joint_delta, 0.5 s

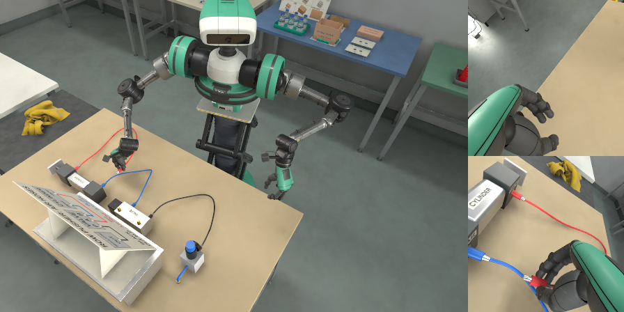R joints 40 51 -50 95 37 -113 144, 438 -370 67, 9 4 -100, -39 -92 -7, 8, tips 14 35 124, 25 57 126, 7 58 124, -10 43 56, -22 42 51. L joints 28 82 -27 121 67 -77 91, 429 327 207, -3 -42 -91, -63 -70 35, 25, tips 15 -27 125, 24 -67 126, 6 -67 126, -10 -40 66, -21 -40 59. Torso joints 324. Base. Camera 1148 376 1184, -64 -18 -74, -32 95 4

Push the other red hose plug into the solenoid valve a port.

R499501501500501502499492t504522491i496488495m499491495r500500500l501500500 L501498500502499497502499t500499500r500500500l499500499 B531637499
